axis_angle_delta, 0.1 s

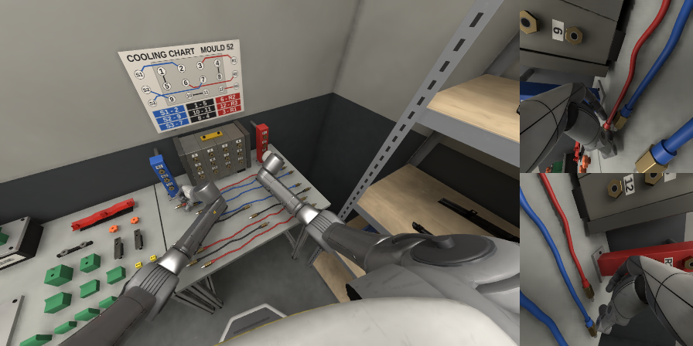R 778 -330 36, 25 -59 -76, 94 33 6, 14, tips 16 29 122, 18 72 123, 7 47 80, -11 44 71. L 679 176 6, -9 64 -77, -98 -20 -4, 10, tips 17 -32 122, 18 -70 124, 7 -47 79, -11 -44 71. Base. Camera 132 -26 710, 65 -22 -73, -32 -95 0

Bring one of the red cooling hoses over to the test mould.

right position: 0.0 0.0 0.0; rotation: 0.14 0.99 0.00 0.1; gripper: 1.4; thumb: 0.0 0.0 0.0; index: 0.0 0.0 0.0; middle: 0.0 0.0 0.0; ring: 0.0 0.0 0.0
left position: 0.0 -0.4 -0.1; gripper: 1.1; thumb: 0.0 0.1 0.0; index: 0.0 0.0 0.0; middle: 0.0 0.0 0.0; ring: 0.0 0.0 0.0
base: 0.0 0.0 0.0
